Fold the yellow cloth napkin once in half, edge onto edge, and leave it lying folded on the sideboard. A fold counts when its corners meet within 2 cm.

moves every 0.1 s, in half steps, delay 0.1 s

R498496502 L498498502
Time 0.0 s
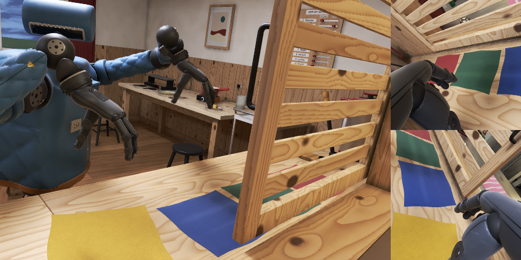C515 R458558409500600500600500496096t517487622i529606624m506607625r482607621e383557374 L504541495500600500400500504096t517513622i529394623m506393625r482393621e466512572

R496490502 L496490502e503508492
R496478502e504488502 L494476503e505514489
R496460502500500498500e506474503 L494460503500500498500e502510486
R496448502e502458502 L494448503e498500480
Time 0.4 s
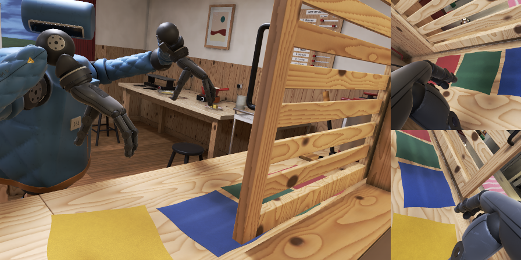C515 R458553409500600500600500496096t517487622i529606624m506607625r482607621e384554375 L503536495500600500400500504096t517513622i529394623m506393625r482393621e466513571

R494444503e502446500 L496444502e495494476
R498448502e500446498 L500450502e493490479
R500456502e500454500 L500458502e494492481
R500460502e500458500 L500462504e494494481
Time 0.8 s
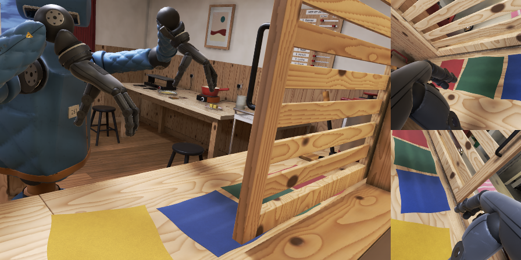C515 R458543409500600500600500496096t517487622i529606624m506607625r482607621e384543375 L503526495500600500400500504096t517513622i529394623m506393625r482393621e465511566

R498468502e500468502 L498470502e494502481
R498482502e500484504 L498486502500500500500e496512480
R498494502500500500500e502496504 Le496514486
Re502500502
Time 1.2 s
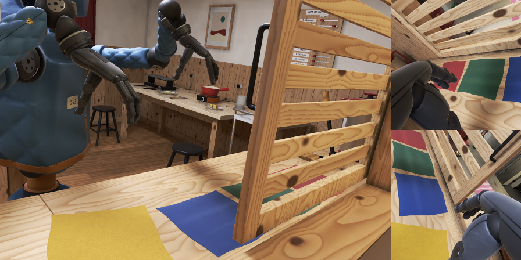C515 R458538409500600500600500496096t517487622i529606624m506607625r482607621e384539375 L503522495500600500400500504096t517513622i529394623m506393625r482393621e464512564

L498498504500500500500
hold
R498496502t500501501i500499501m500498500r500498500
R506508497500510500500t500507502i499493501m500493500r501493500
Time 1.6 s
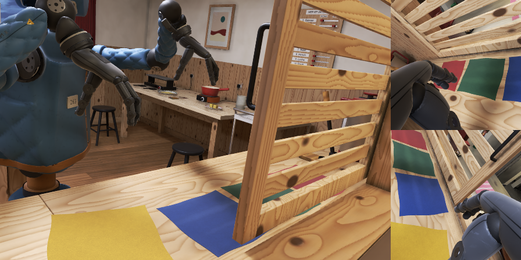C515 R458539409500600500600500496096t517487622i529606624m506607625r482607621e384540375 L503522495500600500400500504096t517513622i529394623m506393625r482393621e464513563

R517524492500520500500t500511501i499488501m500488500r501488500 L498496502
R523538489500528500500t500509501i499493500m500488500r501489500
R527546487498534500500t500505500i500495500m500495500r500495500
R525548487498536500500t500502500r500497500
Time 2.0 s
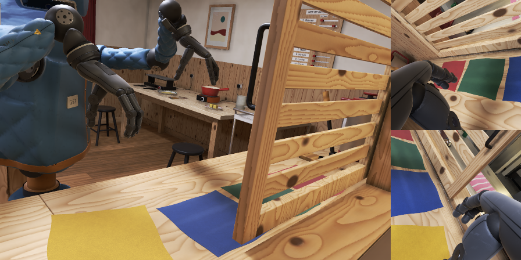C515 R463547406499600500597501476079t517499624i528595625m506594625r483594621e384539375 L504522495500600500400500504096t517513622i529394623m506393625r482393621e464513563

R523548489500536498500t500512501i499492501m500497500
R523550489500536498500t500502500i500498500m500499500
R523552489500536498500t500510500i500494500m500496500e507466495
R521552490500536500500t500496500i500502500m500499500e518484498
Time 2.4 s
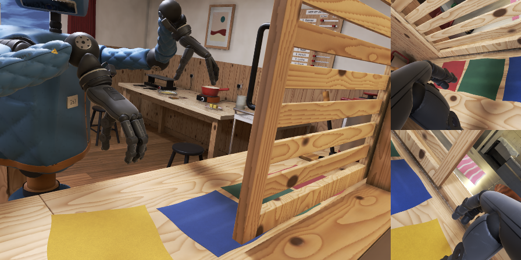C515 R469559403500600500587500450069t517505624i527589625m506592625r483592621e384534374 L504522495500600500400500504096t517513622i529394623m506393625r482393621e464513563

R519552490500536500500t500496500i500503500
R517554492500536498500m500501500
R515556494498536500500
R513556494498536500500
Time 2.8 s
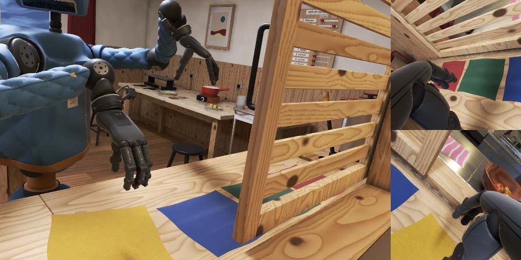C515 R473572401500600500569500428073t517502624i528592625m506592625r483592621e392543377 L504522495500600500400500504096t517513622i529394623m506393625r482393621e464513563

R513556494500536500500
R513556494500536500500
R511556495498534500500
R509556495498534498500
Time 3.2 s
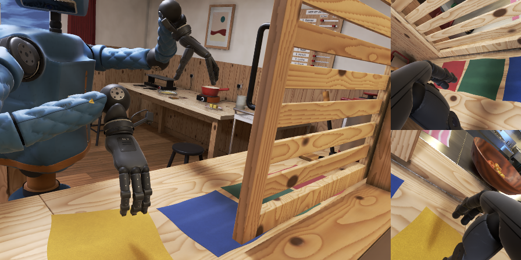C515 R477585399499600500547500412074t517502624i528592625m506592625r483592621e398555383 L504522495500600500400500504096t517513622i529394623m506393625r482393621e464513563

R507556495500536498500
R506550497500532500500
R504538500500524500500
R502520502498514500500
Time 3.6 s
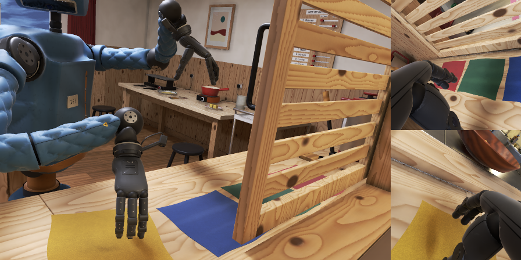C515 R479596398500600500526500403074t517502624i528592625m506592625r483592621e403563389 L504522495500600500400500504096t517513622i529394623m506393625r482393621e464513563

R498506502
hold
hold
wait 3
R496492502
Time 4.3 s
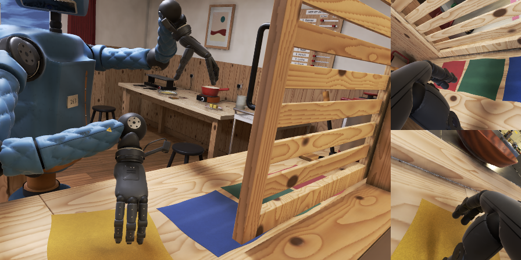C515 R479597398500600499523499403074t517502624i528592625m506592625r483592621e403564389 L504522495500600500400500504096t517513622i529394623m506393625r482393621e464513563

hold
hold
hold
Re502492496
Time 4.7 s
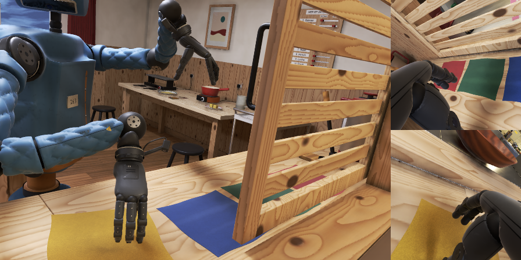C515 R479597398499600499523499403074t517502624i528592625m506592625r483592621e403563389 L504522495500600500400500504096t517513622i529394623m506393625r482393621e464513563

Re504474485
R498496502e508460479
Re510456479
Re508456481
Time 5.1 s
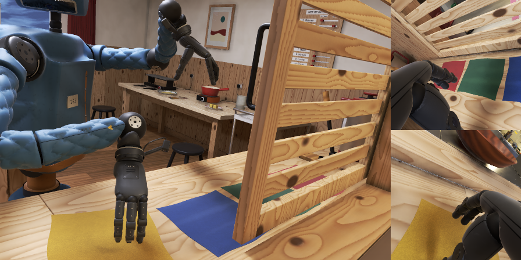C515 R479597398500600499524499403074t517502624i528592625m506592625r483592621e404558386 L504522495500600500400500504096t517513622i529394623m506393625r482393621e464513563

Re506460483
Re509462487
Re509464489
Re509464491
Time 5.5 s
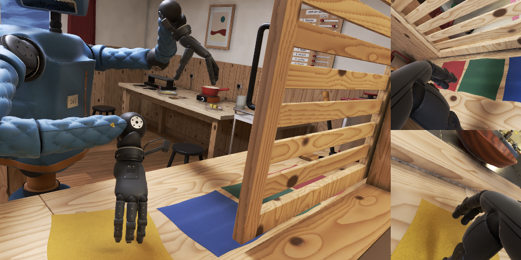C515 R479597398500600499524499403074t517502624i528592625m506592625r483592621e405549383 L504522495500600500400500504096t517513622i529394623m506393625r482393621e464513563

Re509466491
Re509468493
Re509470495
Re510470497
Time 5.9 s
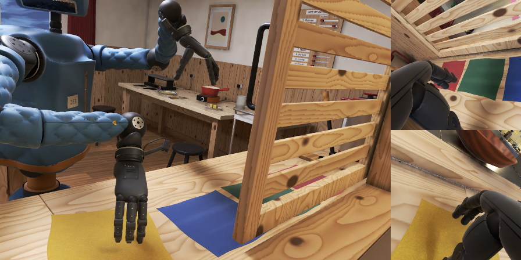C515 R479597398499600499523499403074t517502624i528592625m506592625r483592621e407541381 L504522495500600500400500504096t517513622i529394623m506393625r482393621e464513563

hold
Re506486499
hold
hold
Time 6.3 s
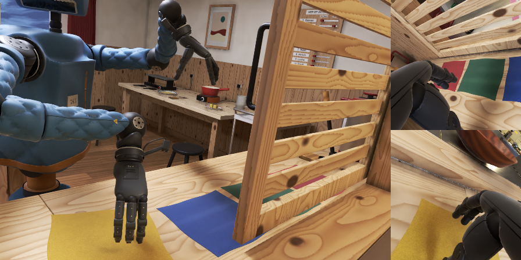C515 R479597398500600499523499403074t517502624i528592625m506592625r483592621e408536380 L504522495500600500400500504096t517513622i529394623m506393625r482393621e464513563

hold
R498524502502500498500
R500548504
R498546504
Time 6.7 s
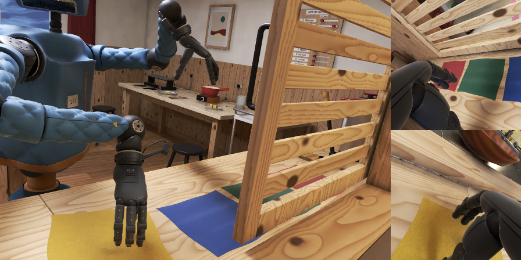C515 R479601398500600500524500403074t517502624i528592625m506592625r483592621e408537380 L504522495500600500400500504096t517513622i529394623m506393625r482393621e464513563

R498528502
R498510502
hold
R498502502t500502500i500499500m500498500r500495500
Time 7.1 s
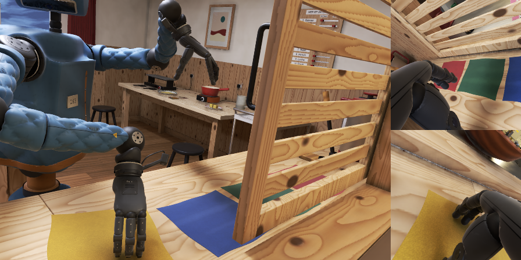C515 R479606398501600499523499403074t517501624i528592625m506592624r483592621e409539381 L503522495500600500400500504096t517513622i529394623m506393625r482393621e464513563

Rt500507500i500496500m500497500r501494500
R495502507502498500500t500512500i500493500m500495500
R485502524502492500500t500510500r500497500
R469502544500486500500m500495500r500496500
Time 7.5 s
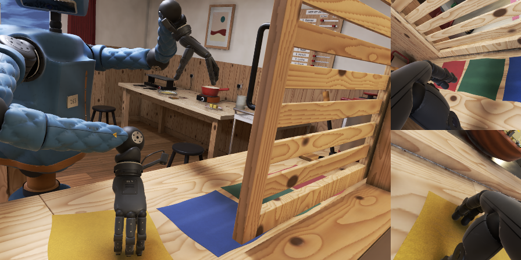C515 R478606400501600500526500403060t517510624i527586625m506588624r484586621e408539381 L504522495500600500400500504096t517513622i529394623m506393625r482393621e464513563

R455504566500480502500i500497500m500494500r501493500
R449504580500476502500i500497500m500494500r501493500
R448504587498474500500i500497500r501494500
R446504591498474500500i500497500
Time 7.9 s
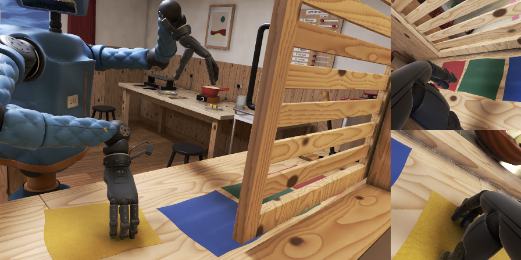C515 R469606416501600500541500409051t517515624i527583625m506582624r485578621e407541381 L503522495500600500400500504096t517513622i529394623m506393625r482393621e464513563

R446504591500476502500t500494500i500501500m500503501r499506500
R450504586500478502500t500486500i501508500m500509501r499513500e528524519
R461502567500484502500t500482499i501509500m500511500r499513500
R480502535t500483499m500508500
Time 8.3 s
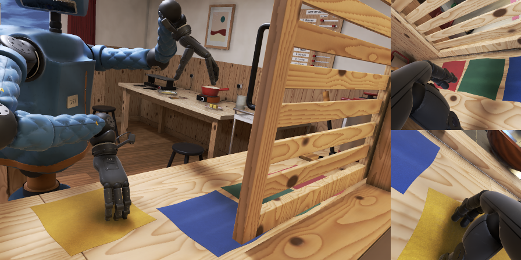C515 R460606431501600500554500416063t517508624i527587625m506588625r484587621e411545383 L504522495500600500400500504096t517513622i529394623m506393625r482393621e464513563

Rt500493499m500504500
Rt500502501i500501500
R498498502500500500500t500505501
hold
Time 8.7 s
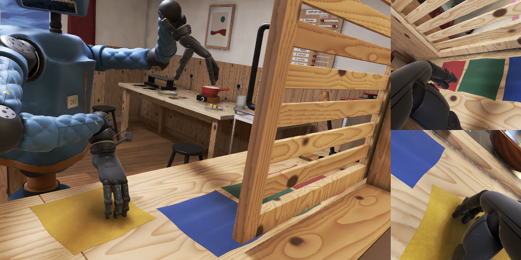C515 R459606433501600500555499417077t517499624i528592625m506594624r483592621e413546385 L504522495500600500400500504096t517513622i529394623m506393625r482393621e464513563

Rm500500501
hold
Rm500499501
R498498500
R498492500m500499500
R500484496m500499500
R510482481500502500500
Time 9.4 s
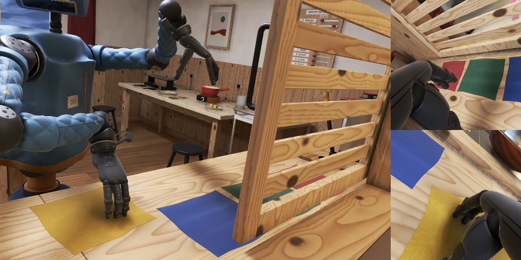C515 R459605433501600500555500417075t517501624i528592625m506593625r483592621e413546384 L504522495500600500400500504096t517513622i529394623m506393625r482393621e464513563

R520488463500504502500
R518502464
R508512481
R502514496
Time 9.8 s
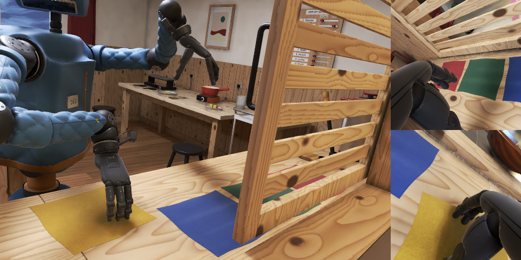C515 R462604427499600500554501416075t517501624i528592625m506593625r483592621e409543382 L504522495500600500400500504096t517513622i529394623m506393625r482393621e464513563

R498510502
R491508511500502500500
R484508520500504500500
R477506529502504502500
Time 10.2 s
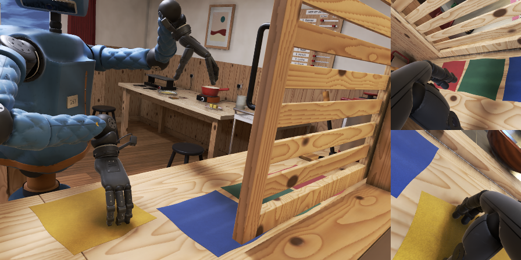C515 R462606427501600499552499415075t517502624i528592625m506594624r483592621e410544383 L503522495500600500400500504096t517513622i529394623m506393625r482393621e464513563

R474506535502506502500m500497500
R472506539500508500500
R475506541500508502500m500495501
R478508539502506502500e529516521
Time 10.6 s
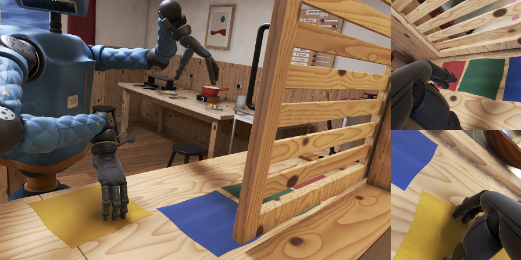C515 R459606432501600499549499413074t517502624i528592625m506594624r483592621e413548385 L504522495500600500400500504096t517513622i529394623m506393625r482393621e464513563

R480508535502504502500e528508519
R483508528500504502500t500498499m500495500e528502517
R486508522m500494500e524496513
Re513496507
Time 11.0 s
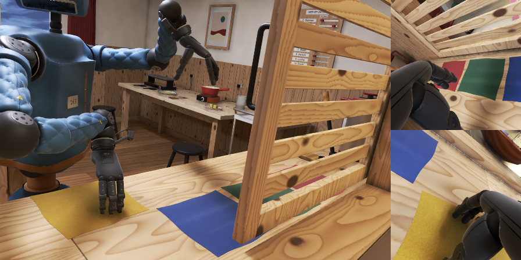C515 R456606439501600499545499411073t516502623i528592625m506593624r483592621e420549390 L504522495500600500400500504096t517513622i529394623m506393625r482393621e464513563

R493506509m500495501
Rt501498500m500496501
hold
hold
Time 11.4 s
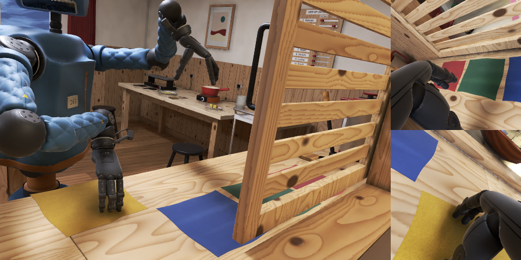C515 R455606440500600499545499411075t517501623i528592625m506592624r483592621e421548390 L504522495500600500400500504096t517513622i529394623m506393625r482393621e464513563

R495496509e508490499
R498484514502496502500e521474504
R499480542502488500500t500501501m500497501e545472521
R497486579502476500500m500502500e570478550
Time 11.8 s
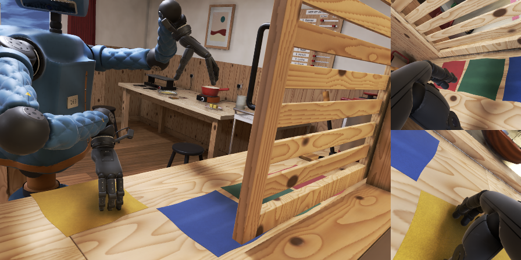C515 R455605441500600499546500411074t517500623i528592625m506589625r483592621e423546390 L504522495500600500400500504096t517513622i529394623m506393625r482393621e464513563

R497500575500474500500m500503500e560490551
R497512543500482500500e530500529
R496516515500490500500m500502500
R496512504
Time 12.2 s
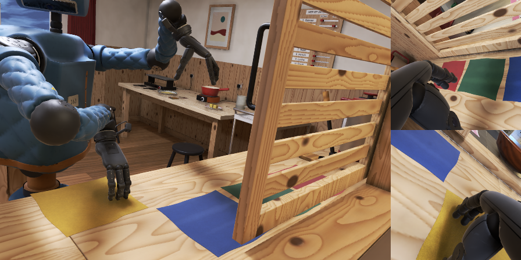C515 R455605454500600500559500419074t517501624i528592625m506591625r483592621e434544399 L504522496500600500400500504096t517513622i529394623m506393625r482393621e464513563

R505508511
R517506524502502502500
R531506539502504500500t501500499
R540506550502504500500e542494551
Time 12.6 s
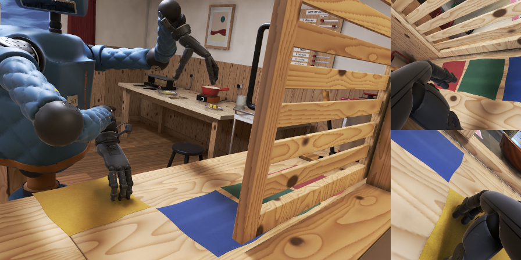C515 R458606457500600500560500420075t516501624i528592625m506593624r483592621e438545404 L503522495500600500400500504096t517513622i529394623m506393625r482393621e464513563

R547506555502504500500e553472560
R551506556502504500500e549472561
R553506554502504502500e537488556
R550506553502504502500t501501501e528500551
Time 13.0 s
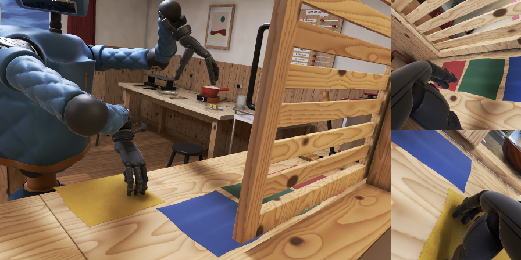C515 R468606468501600499557499418075t516501623i528592625m506593624r483592621e449540417 L504522496500600500400500504096t517513622i529394623m506393625r482393621e464513563

R535506538m500499501
Rt502501501
hold
Rt502502500m500498501
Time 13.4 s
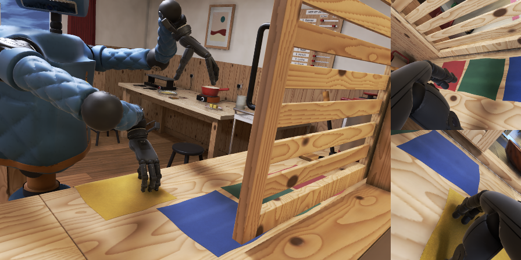C515 R475606474500600499556499417075t516501624i528592625m506593624r483592621e451540421 L504522496500600500400500504096t517513622i529394623m506393625r482393621e464513563

Rt502502500
R498506502t502501500i500501500m500499501r500502500 Lt500499500i500501500m500501500r500501500
R514506516 Lt500494502i499506501m500507500r501507500
R536506534r500501500 Lt500489501i499511501m500512500r501512500
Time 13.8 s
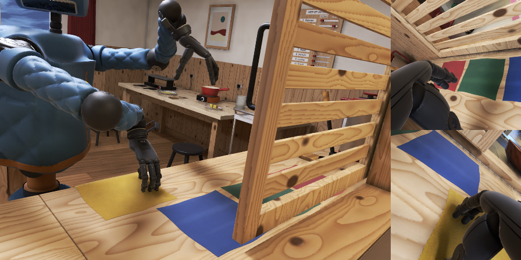C515 R476606475500600499556499417075t517501623i528592625m506593624r483593621e452540423 L503522495500600500400500504096t517511623i529397624m506395625r482396621e464513563

R552506548 Lt500491501i499507501m500512500r501512500
R561506557 Li499505500m500505500r500505500
R565506561t501500500m500500501 Lt500496500i500504500m500504500r500503500
R567506561e516496567 Lt500493501i500504500m500502500
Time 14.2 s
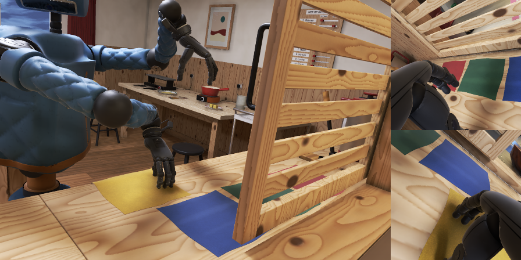C515 R489606486500600499556499417075t517501623i528593625m506593624r483593621e456540435 L504522495500600500400500504078t517501624i528406625m506406625r483406621e464513563

R565506557504498500500 Lt500499500i500501500m500501500r500501500
R563506555 L498498502t500494500i500503500m500502500r500501500
R552506548 L512512515500506500500t500502499i500501500m500501500e505502524
R541506540502498500500t500500501 L532530535500516500500t500501500e509502559
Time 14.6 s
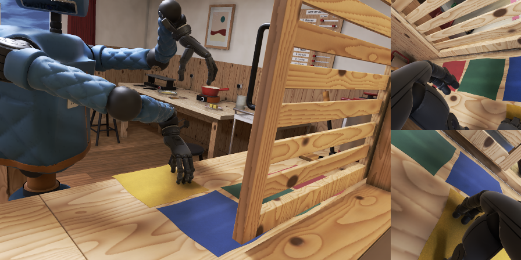C515 R503606497500600499556499417076t518501623i528593625m506593625r483593621e458539449 L505523496500600500400500506070t517496624i528409625m506409625r483408621e464513565

R527492527 L546550549500522500500i500499500m500499500e509508579
R510474513 L548566553500526500500e506516584
R484462488504498500500t500501500r500497500 L542580545498528500500e504536572
R462462466502496500500t500508500i500496500m500498499r500495500 L532586536498528500500
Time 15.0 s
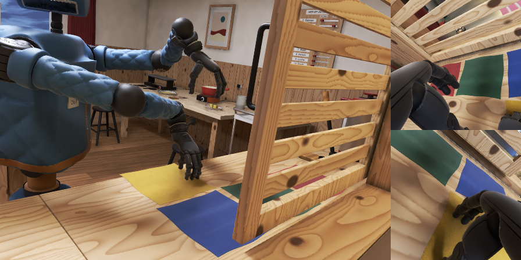C515 R506602501500600499557500418076t518501624i528593625m506593625r483593621e459538453 L514535506500600501403500522073t517498624i528409625m506408625r483408621e466515578

R444470448500494500500t499500499i500500499m500500499r500501500 L521594528500528500500e497574543
R435474441500492500500i500501500e493466422 L512598521500528500500
R428480436500492500500e493442426 L503602512500526500500
R424486434500492502500t500498500e487448427 L494602503500526498500
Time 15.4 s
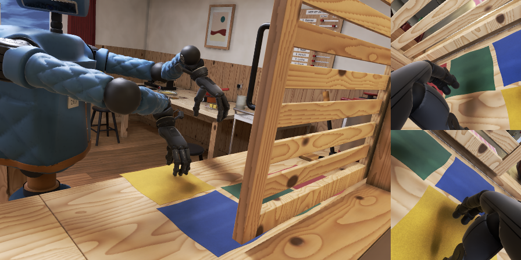C515 R494596490501600500561500421074t517502624i528592625m506593624r483593621e458533438 L519557511500600500410500543074t517498624i528409625m506408625r483408621e465529589

R424492432500492502500e479474426 L485602492500528500500
R426494434500492502500e473490427 L476598483500528500500
R435498441498494502500e475496439 L467594476500528500500
R448498454498496500500e478498452 L460590468498528500500
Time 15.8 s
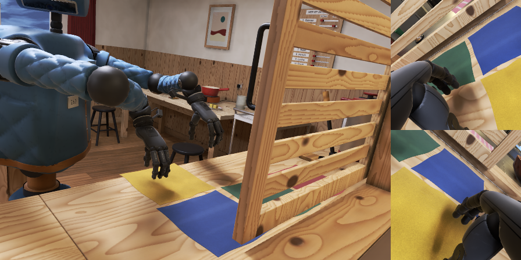C515 R476595474500600500567500425076t517501624i528593625m506593624r483593621e452525419 L514582508500600501422500563074t517498624i528409625m506408625r483408621e461544593

R466498472e486496469 L460574468498524500500
R487498489500498502500e493502489 L465556472500518500500
Re498500498 L476532481500512500500
hold
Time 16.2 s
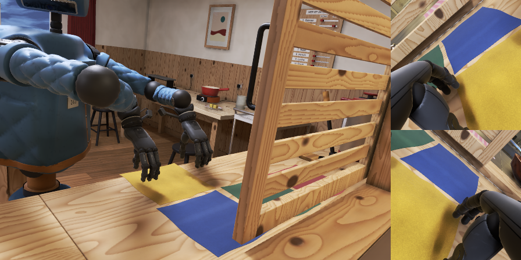C515 R472595470500600500568501426076t517501624i528593625m506593624r483593621e450525415 L507595502500600500432500574074t517498624i528409625m506408625r483408621e459551591

hold
hold
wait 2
R498498500 L496494502
R498500500
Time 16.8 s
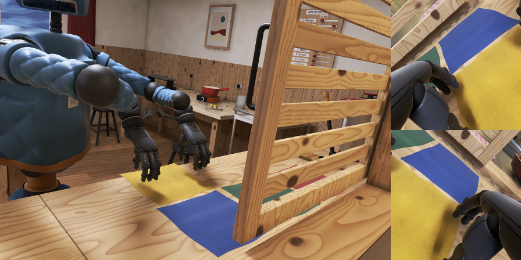C515 R472595470500600500568501426076t517501624i528593625m506593624r483593621e450525415 L507595502500600500433500574074t517498624i528409625m506408625r483408621e459551591

hold
hold
R498502500 L498502500
R496526502498502498500 L498528500500500498500
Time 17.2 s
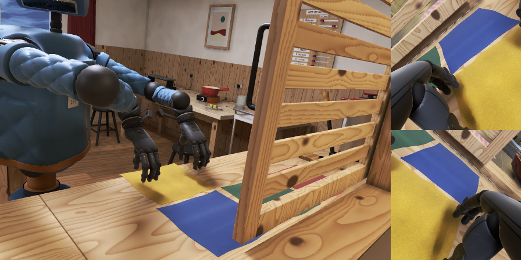C515 R472596470500600500568501426076t517501624i528593625m506593624r483593621e450525415 L507595502500600500433500574074t517498624i528409625m506408625r483408621e459551592

R494550503 L496554498
R494550503 L496554500
R498534500 L498536500
R498516500 L498516500
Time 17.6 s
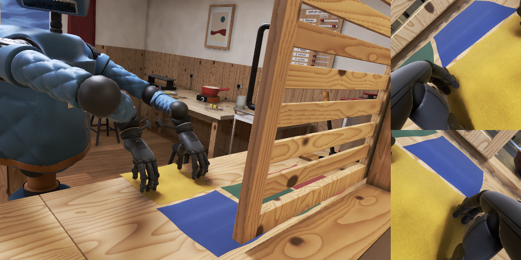C515 R472605470500600499567500426076t517501624i528593625m506593624r483593621e450531417 L507605502500600500433500574074t517498624i528409625m506408625r483408621e457556591

hold
hold
Rt500503500i500498500m500497501r500498500 Lt500499500i500502500m500503500r500503500
Rt500505500i500496500m500495501r500496500 Lt500496500i500505500m500505500r500505500
Ri500496500r500496500 Lm500505500r500505500
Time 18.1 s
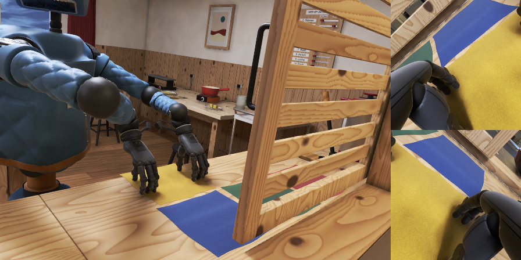C515 R472606470501600499567499426073t516502623i528591625m506592624r483591621e450532417 L507606502501600500433501574072t517498624i527411625m506410624r484411621e457556590

R496504502t500505500i500496500m500495500r500496500 Li500505500m500505500r500505500
Rt500505500i500496500m500495500r500495500 Lt500496500i500505500m500505500r500505500
R496504500t501506500i500496500m500495500 Lt500496500i500505500m500505500r500505500
Ri500496500m500495500r500495500 Lt500495500i500505500m500505500r500505500
